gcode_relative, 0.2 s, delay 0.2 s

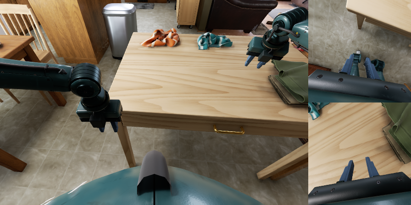R 637 -411 936, 39 -14 -91, -35 -94 -1, 36. L 373 151 861, 4 0 -100, 0 -100 0, 34. Base. Head 0 48. Camera 107 1 1282, 67 0 -74, 0 -100 0

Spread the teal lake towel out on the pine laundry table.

M100 (base) 52.9 -22.3 3.8
